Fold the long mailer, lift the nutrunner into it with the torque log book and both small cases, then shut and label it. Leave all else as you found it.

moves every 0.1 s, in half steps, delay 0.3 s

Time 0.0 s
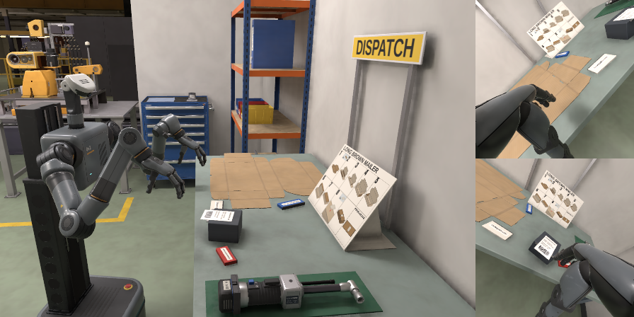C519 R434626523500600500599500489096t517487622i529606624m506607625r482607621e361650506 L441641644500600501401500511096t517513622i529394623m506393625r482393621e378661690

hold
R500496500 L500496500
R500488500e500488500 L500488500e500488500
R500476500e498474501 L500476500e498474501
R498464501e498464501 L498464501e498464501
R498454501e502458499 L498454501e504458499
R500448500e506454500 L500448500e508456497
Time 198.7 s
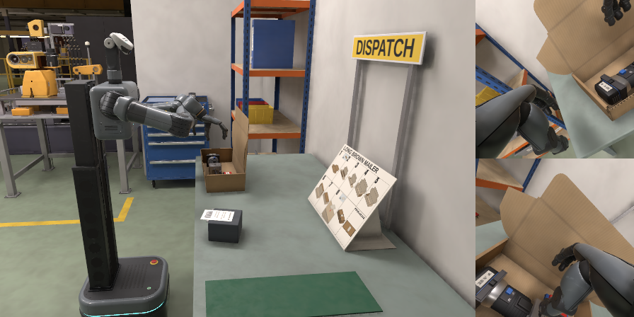C519 R469617691515599494598486510069t517504624i527589625m506590625r484589621e436584599 L441630753501600501401501483052t517488624i527419624m506419625r484419621e333599780

R541396484513492456500e501460466
R560410478511492465500e496464451
R580426469510492478500e493466448
R597440463508492491500e489478447
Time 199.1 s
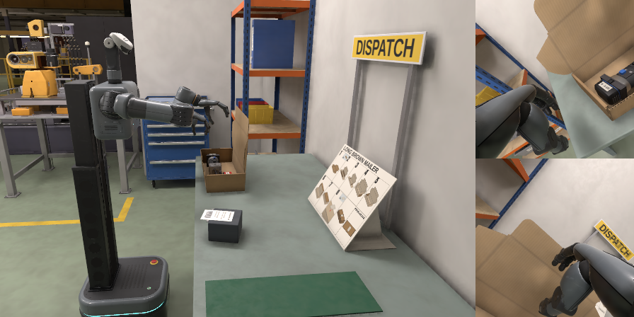C519 R475591690549587499587451510069t517504624i527589625m506590625r484589621e439573599 L441630753501600501401501483052t517488624i527419624m506419625r484419621e333599780

R607456460505494503500e491480459
R584474466504498505500
R539490483501498504500
R509498497
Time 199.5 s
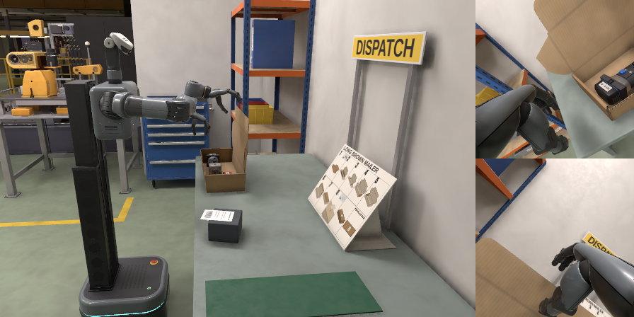C519 R494575684560580507579439511069t517504624i527589625m506590625r484589621e437566589 L441630753501600501401501483052t517488624i527419624m506419625r484419621e333599780

hold
hold
hold
hold
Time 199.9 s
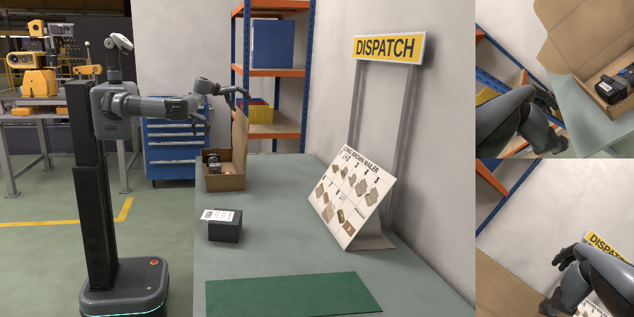C519 R502573681558581509580441512069t517504624i527589625m506590625r484589621e436563585 L441630753501600501401501483052t517488624i527419624m506419625r484419621e333599780

R502504499
R503504501
hold
hold
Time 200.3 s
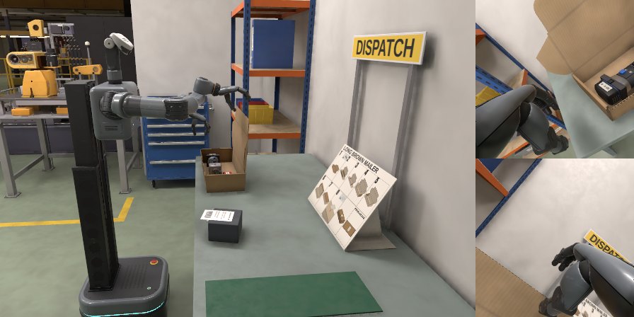C519 R502574681558581509580441512069t517504624i527589625m506590625r484589621e436564585 L441630753501600501401501483052t517488624i527419624m506419625r484419621e333599780

R497518499501500496500t500501500i500498500m500499500r500499500
R496534499501500491500t500507500i499493500m500493500r501494500
R496542499501500491500t500512500i499488500m500488500r501489500
R496540499501500491500t500503500i500498500m500499500r501494500
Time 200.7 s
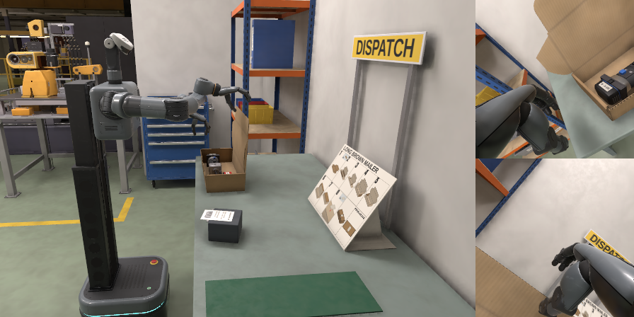C519 R502574681559581509580441511069t517504624i527589625m506590625r484589621e436564585 L441630753501600501401501483052t517488624i527419624m506419625r484419621e333599780

R496540499501500491500t501513499i499493499m500497499r501494500e496520495
R496538501502500493500t500502500i500496500m500496500e497516497
R498524501503500495500t500503500m500495500r500497500
Ri500500501m500499500
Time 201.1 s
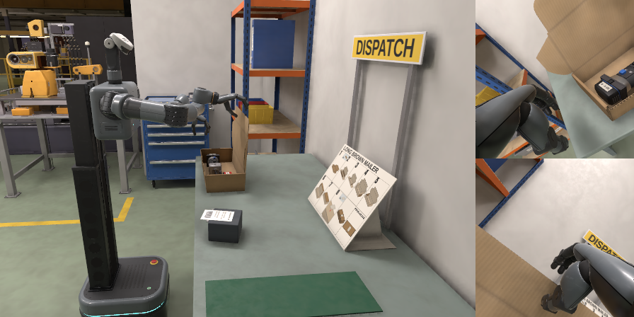C519 R501583681564576509575435511054t517512624i527581625m506583625r484581621e436569584 L441630753501600501401501483052t517488624i527419624m506419625r484419621e333599780

Rt501512498i500494499m500498499
Rt500501500i500499500m500498500
Rt500498500i500501500
hold
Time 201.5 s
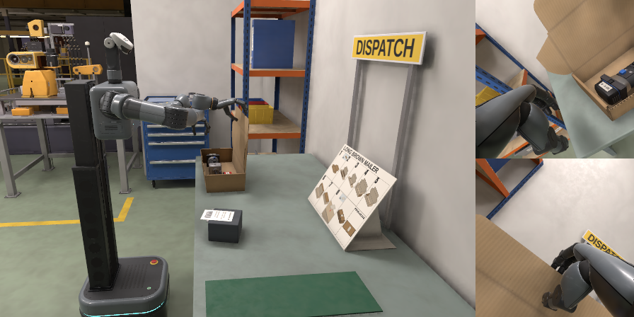C519 R501588681566574510573433510045t517517623i526577625m506579624r485578621e435572584 L441630753501600501401501483052t517488624i527419624m506419625r484419621e333598780

R500498500
R500496500
hold
hold
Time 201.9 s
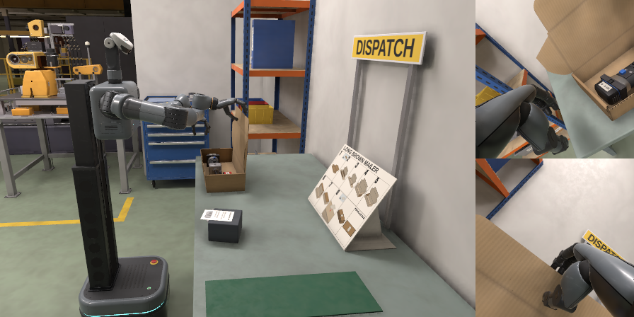C519 R501587681566574510574433510043t517517623i526576625m506577624r485578621e435572584 L441630753501600501401501483052t517488624i527419624m506419625r484419621e333598780

hold
Rt500505500i500495500m500495500r500495500
hold
Ri500495500m500495500r500494500
Rt500503500i500495500m500495500r501494500
Rt500503500i500495500m500495500r501494500
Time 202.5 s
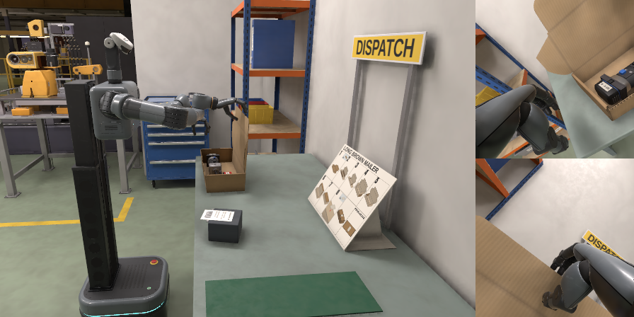C519 R501587681566574510574433510042t517518623i526576625m506576624r485577621e435572584 L441630753501600501401501483052t517488624i527419624m506419625r484419621e333598780

Rt500503500i500495500m500495500r501494500
Rt500503500i500495500m500495500r501494500
Rt500503500i500495500m500495500r501494500
Rt500504500i500495500m500495500r501494499
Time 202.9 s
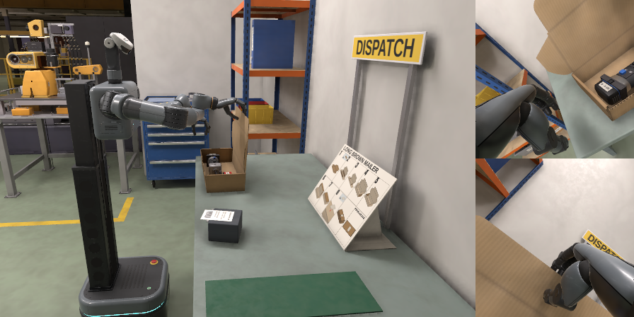C519 R501587681566574510574433510030t517523623i526569625m506569624r485569621e435572584 L441630753501600501401501483052t517488624i527419624m506419625r484419621e333598780

Rt500504500i500495500m500495500r501494499
Rt500504500i500495500m500495500r501494500
Rt500504500i500495500m500495500
Rt500504500i499495500m500495500r500501500
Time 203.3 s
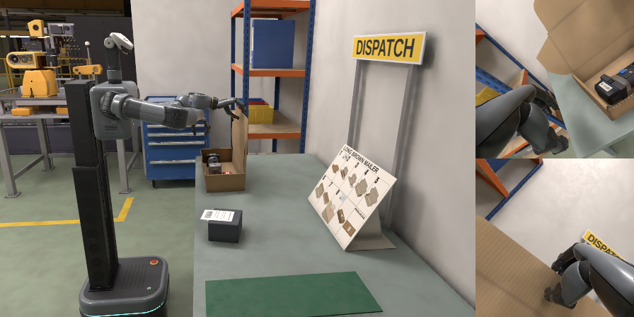C519 R501587681566574510574433510020t517526623i525563625m506562624r486562621e435572584 L441630753501600501401501483052t517488624i527419624m506419625r484419621e333598780

Rt500504500i499494500m500495500
Rt499500500i500499500m500495500
Rt500507498i500495498m500499499r500499500
Rt502519494i499488495m500497498r500497499
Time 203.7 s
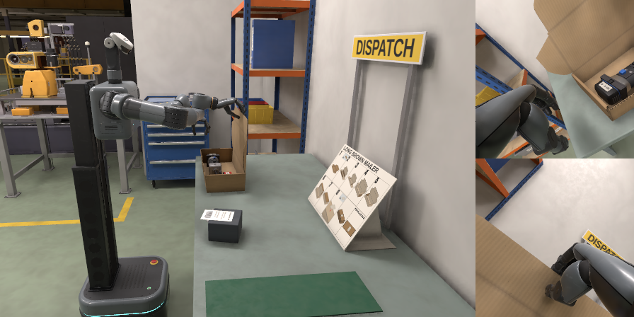C519 R501587681566574510574433510010t517530623i524557625m506556625r487557621e435572584 L441630753501600501401501483052t517488624i527419624m506419625r484419621e333598780

Rt504530488i499483492m500494496r500496498
Rt504530487i499483492m500493496r500496498
Rt504530487i499483493m500492496
R496500499499500496500i499485494
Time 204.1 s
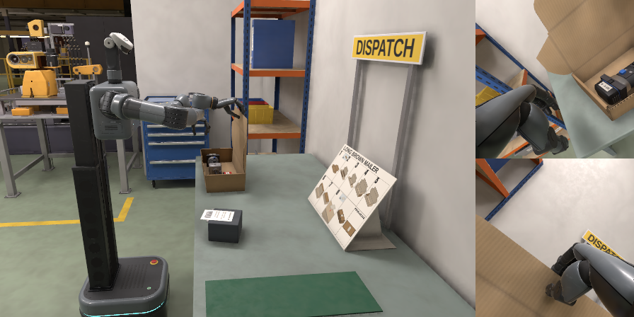C519 R501587681566574510574433510006t517532623i524555625m506553624r486558621e435572584 L441630753501600501401501483052t517488624i527419624m506419625r484419621e333598780

R487502498499500492500
R469506496503500482500
R449514492503500472500
R451526491505500465500e490532489
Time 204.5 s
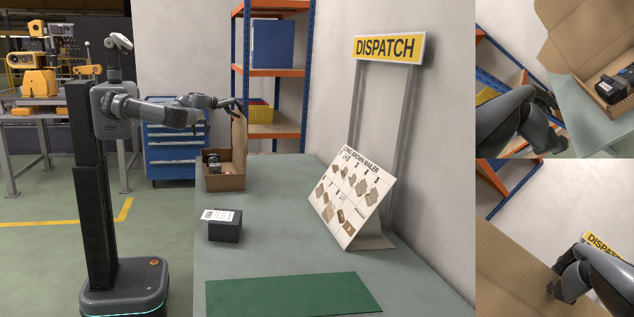C519 R501587681566574510574433510001t517535623i524553624m506552624r487556620e435572584 L441630753501600501401501483052t517488624i527419624m506419625r484419621e333598780

R473542494505500458500e493532498
R502560499504500461500e496538512
R530574503503500470500i499482492r500498499e499538522
R549578507503500478500e501534527
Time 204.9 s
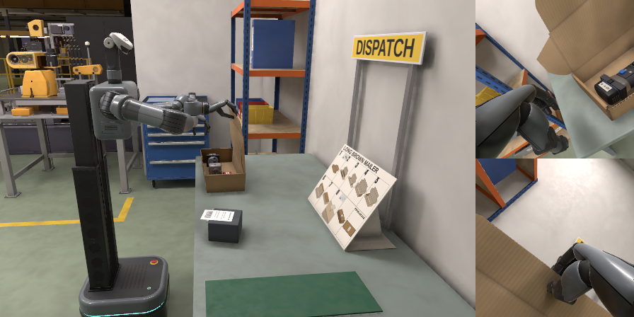C519 R492588679579560512560420508001t517536623i524553624m506553624r487556620e434577581 L441630753501600501401501483052t517488624i527419624m506419625r484419621e333598780

R553574508501500485500t504520491
R548568505501500489500
R542558505500500494500
R541552503499500496500t504522489r500499500
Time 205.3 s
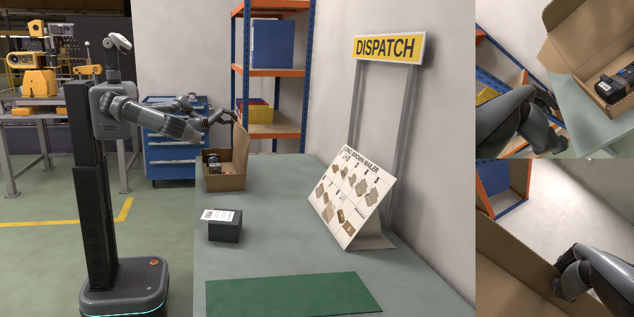C519 R495597680592537514537407504000t517543620i524556625m506556625r486558620e433583585 L440630753501600501401501483052t517488624i527419624m506419625r484419621e333599780

R541552503499500498500
R533544504500500500500
R517528501
R506518498499500503500
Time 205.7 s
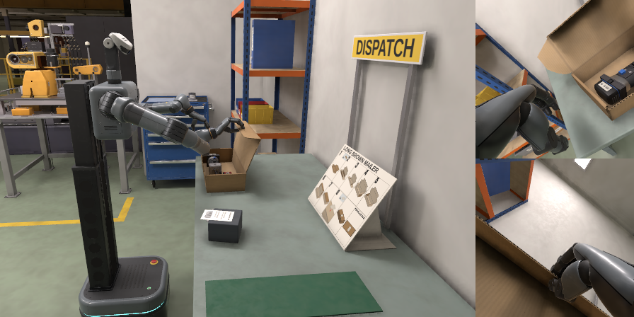C519 R504606681595530514529404504000t517541621i524555625m506556625r487556620e433588591 L441630753501600501401501483052t517488624i527419624m506419625r484419621e333599780

Rt504524487m500490495
hold
R501512497t502513495i499491497m500495498 L507488508492502501500
R497508497498500507500t500500501i500499500m500499500e503492495 L511464522480504496500
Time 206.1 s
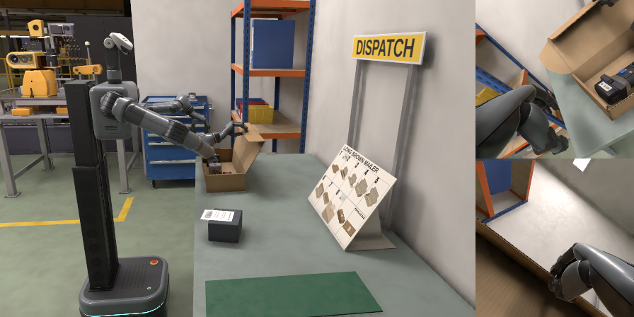C519 R508610682595527514527404503000t517541622i524555625m506556625r487556620e433590593 L441630753501600501401501483052t517488624i527419624m506419625r484419621e333599780

R486498496t500499500i500501500m500501500r500501500 L515446531471502495500
R475484494498500507500t500499500i500501500m500501500r500502500 L514442535469502496500
R466472494499500509500t500498499i500501499m500502499r500503500 L515438531471496495500
R460464492499502511500i500502499m500502499r500503500 L516436522476486497500
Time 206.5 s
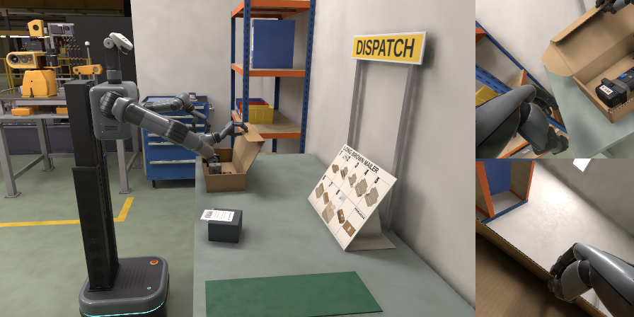C519 R507610682595528514528404504000t517540622i524556625m506557625r487556620e433589593 L442626755502600494401501485052t517488624i527419624m506419625r484419621e332599779

R453458492497502511500t500490501i501509499m500508499r499509500e497482473 L518438517479480501500
R447456492496500514500t500485502i501515499m500511499r499510501e498474469 L519442513484474503500
R440448490498500520500t500480502i502520499m500518499r499514501e496478470 L517446507486470503500
R430442487497502528500t500480501i502518500m500516500r499516501e497476472 L518448503490468501500
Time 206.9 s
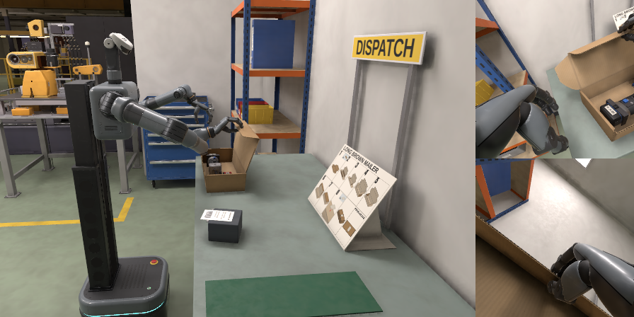C519 R499604681593533514533406504006t517538622i525559625m506560625r486559620e433587588 L445612760506596472402501480052t517488624i527419624m506419625r484419621e335600779

R441440475498506532500t500482500i501514500m500516500r498519500e496476476 L519452500494466502500
R472440459503512533500i501507501m500510501r499513500e495474472 L520460496496466501500
R503446438507518534500r499506500e491472467 L522466491498466501500
R528448419513524532500r500501500 L526468489500464500500
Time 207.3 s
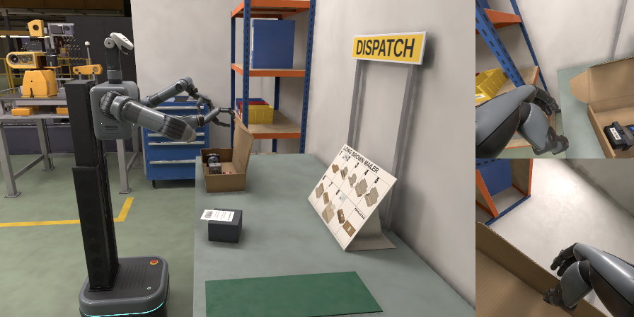C519 R486593678587548513548412506045t517518624i527580624m506578624r485575621e432581581 L450600762512592464409496460052t517488624i527419624m506419625r484419621e341597782

R542454406518526530500 L528474489502464499500
R544462397525524530500e468480441 L530480488503466497500
R537472391529522530500e456482432 L536488488504468492500
R532480388533520529500e447484429 L542498488504468488500
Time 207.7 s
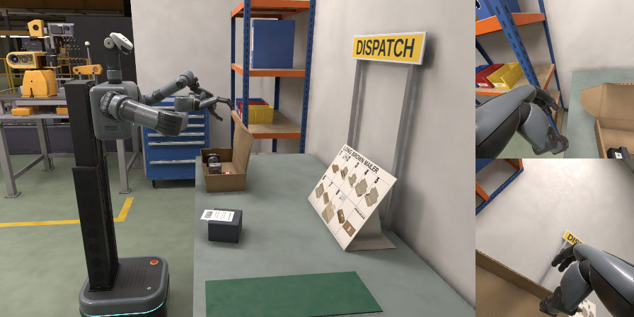C519 R484581665573568506568427494064t516506624i527587625m506587625r484588621e430576573 L455592761520592466423494437052t517488624i527419624m506419625r484419621e348590785

R528494387537516528500e436486428 L545512489503474484500
R525506386540514527500e422484425 L550526492500482481500
R524520389542512524500 L552536498499492477500e515522493
R523534393543508522500 L549542501498500475500e499530492
